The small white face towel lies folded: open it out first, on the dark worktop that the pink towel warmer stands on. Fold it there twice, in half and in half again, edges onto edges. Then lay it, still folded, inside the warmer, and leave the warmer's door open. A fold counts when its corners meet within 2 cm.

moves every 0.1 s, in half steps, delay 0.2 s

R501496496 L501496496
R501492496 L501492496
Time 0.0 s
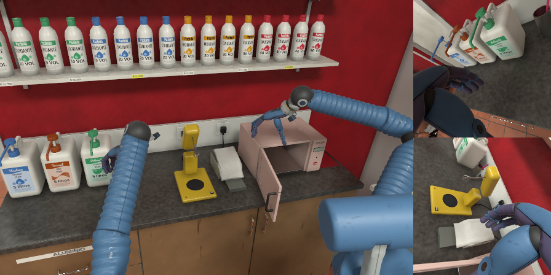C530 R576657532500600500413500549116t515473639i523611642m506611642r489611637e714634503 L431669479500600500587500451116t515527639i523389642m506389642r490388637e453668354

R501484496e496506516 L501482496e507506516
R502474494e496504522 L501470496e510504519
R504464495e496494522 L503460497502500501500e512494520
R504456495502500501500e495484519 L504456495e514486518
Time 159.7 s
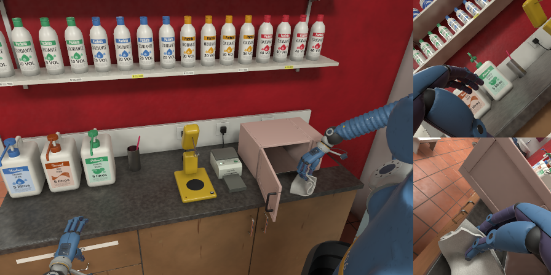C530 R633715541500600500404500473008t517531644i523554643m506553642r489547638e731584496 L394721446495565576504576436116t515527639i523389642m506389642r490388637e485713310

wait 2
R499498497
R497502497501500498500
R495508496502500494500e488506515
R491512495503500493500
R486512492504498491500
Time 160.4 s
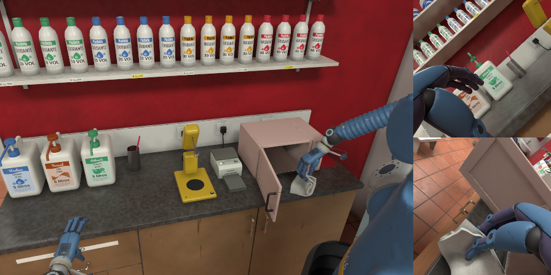C530 R633716541501600500404501474008t517531644i523554643m506553642r489547638e730584498 L394721446495565576504576436116t515527639i523389642m506389642r490388637e485713310

R482510491504498491500
R478508491502500488500
R476508491502500488500
R476506491504500491500
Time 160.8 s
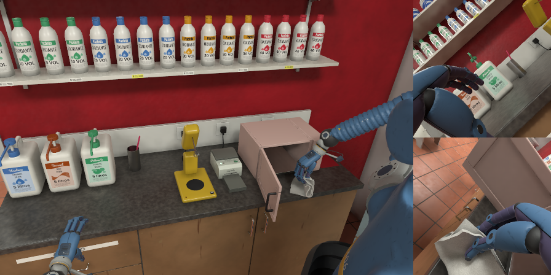C530 R630719540508600502404508473008t517531644i523554643m506553642r489547638e723582503 L394721446495565576504576436116t515527639i523389642m506389642r490388637e485713310

R478504491504500491500
R484502492503500493500
R490502494
R495500496501500498500
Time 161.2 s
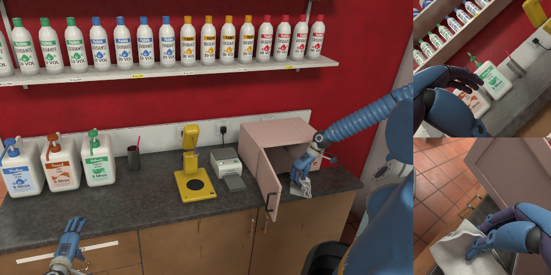C530 R625721539516599504405516474008t517531644i523554643m506553642r489547638e716580508 L394721446495565576504576436116t515527639i523389642m506389642r490388637e485713310

hold
R501496496
hold
hold
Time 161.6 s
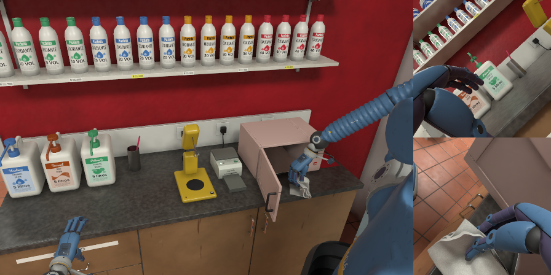C530 R624722539517598505405517474008t517531644i523554643m506553642r489547638e715579509 L394721446495565576504576436116t515527639i523389642m506389642r490388637e485713310

hold
R496498499501504498500
R494500500501508496500
R489504500502514490500
R485508501501520487500
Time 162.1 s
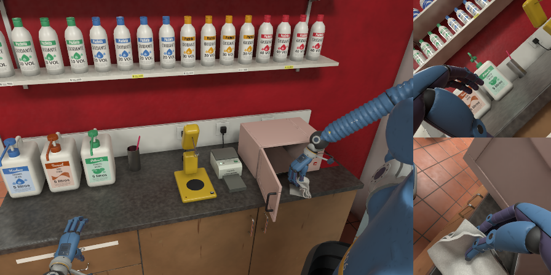C530 R624722539518598504405518476008t516531644i523554643m506553642r489547638e714579509 L394721446495565576504576436116t515527639i523389642m506389642r490388637e485713310

R483510500501524486500
R483510500503524486500e429476533
R487506499504518491500e443482525
R492502499502512494500e459490518
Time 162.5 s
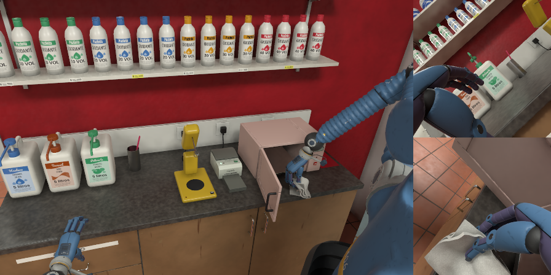C530 R621725540528596502404529492008t516531644i523554643m506553642r489547638e700572515 L394722446495565576504576436116t515527639i523389642m506389642r490388637e485713310

R496498499e476498512
R499498497
hold
hold
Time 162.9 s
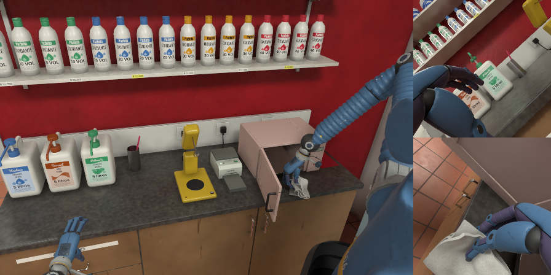C530 R620726540531595501405531497008t515531644i523554643m506553642r489547638e694570517 L394721446495565576504576436116t515527639i523389642m506389642r490388637e485713310

hold
hold
hold
R503496497
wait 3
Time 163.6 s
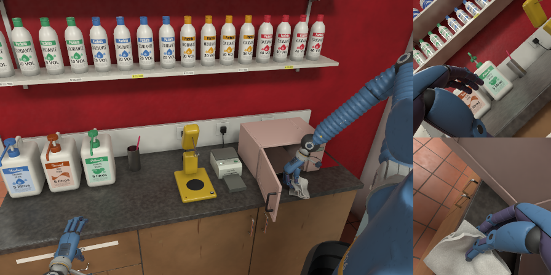C530 R620726540531595501405531497008t515531644i523554643m506554642r489547638e694570517 L394721446495565576504576436116t515527639i523389642m506389642r490388637e485713310

R501496498501504498500
R502496501500508496500
R502496505498512493500
R502498507499516491500e443480514
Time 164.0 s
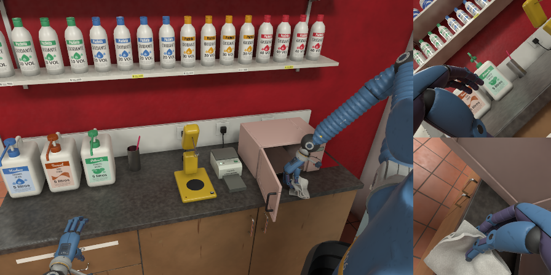C530 R620726540532595500405532500008t515531644i523554643m506554642r489547638e692569518 L394721446495565576504576436116t515527639i523389642m506389642r490388637e485713310

R502498507500518489500e414466516
R499498508500518489500e405464517
R500498506501514492500e427476512
R501498503500510496500e449488510
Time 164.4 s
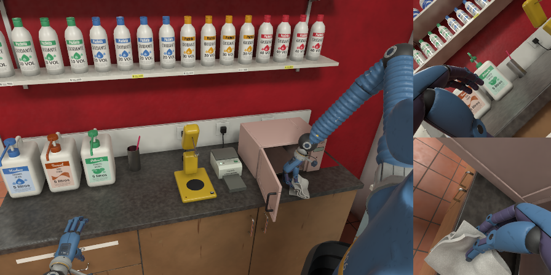C530 R621726542538592495408539511008t515531644i523554643m506554642r489547638e677562520 L394722446495565576504576436116t515527639i523389642m506389642r490388637e485714310

hold
R503494499
hold
L501498498
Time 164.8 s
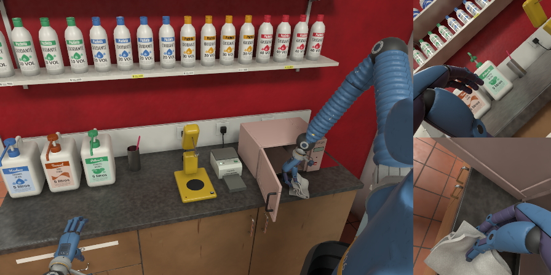C530 R621726542540591493410541515008t515531644i523554643m506554642r489547638e671559520 L394721446495565576504576436116t515527639i523389642m506389642r490388637e485713310

hold
R501498498
R501500498501500503500
R501506498502500505500e506514507
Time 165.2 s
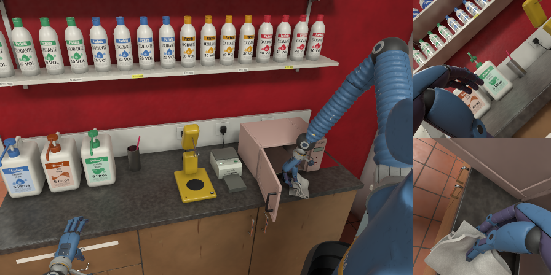C530 R621727542540591493410541515008t515531644i523554643m506554642r489547638e670559520 L393722446495565576504576436116t515527639i523389642m506389642r490388637e485713310

R499510497503498510500e512520509
R498514499502494511500e533532509 L501496496
R497512501502490511500
R499510504501482509500
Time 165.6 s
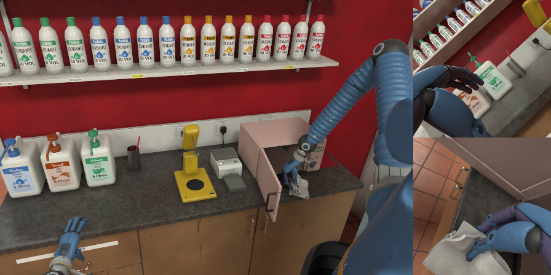C530 R620729543534594495407535514008t515531644i523554643m506554642r489547638e674562521 L394721446495565576504576436116t515527639i523389642m506389642r490388637e485713310

R495502507500472504500
R495498509500466500500
R491496512500464500500
R494494510501466503500
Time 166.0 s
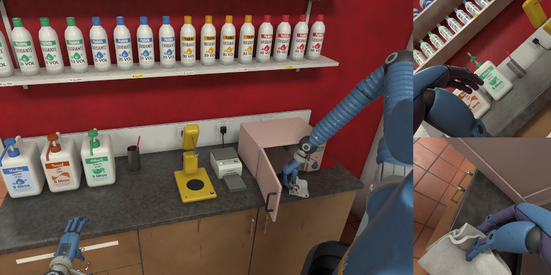C530 R619731545531595501405531497008t515531644i523554643m506554642r489547638e689573521 L394721446495565576504576436116t515527639i523389642m506389642r490388637e485713310

R499488508500470504500
R506476507499480508500
R514466503497490514500
R521460502495498519500
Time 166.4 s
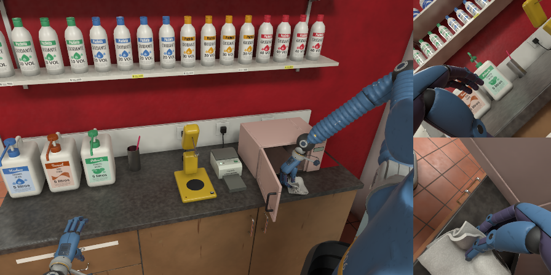C530 R618729548527596507407528477008t516531644i523554643m506554642r489547638e699580519 L393722446495565576504576436116t515527639i523389642m506389642r490388637e485713310

R527460502493500523500e566514463
R531464503494500528500e564516463
R534468507494500528500e562518462
R529474507495500524500e551522468
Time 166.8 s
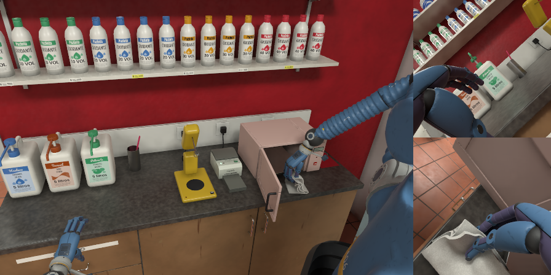C530 R622722548511599503404511475008t516532644i523555643m506554643r489547638e713581511 L394721445495564576504576436116t515527639i523389642m506389642r490388637e485713310

R522482504495500517500e536524480
R513488501496500511500e521518489
R505492498
hold
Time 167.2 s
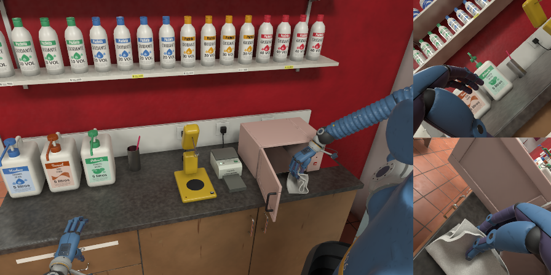C530 R626718550497600499403497475007t516532644i523555643m506554643r489547638e721584505 L394721446495565576504576436116t515527639i523389642m506389642r490388637e485713310

hold
hold
hold
R499498497501502496500
R493500495503506493500
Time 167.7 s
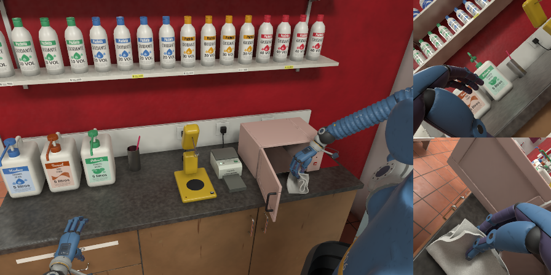C530 R626718550497600499403496475007t516532644i523555643m506554643r489547638e722584505 L394721446495565576504576436116t515527639i523389642m506389642r490388637e485714310

R487502495503510486500
R483506493503512482500
R481508493504514480500e447476531
R481508495505514481500e445478530
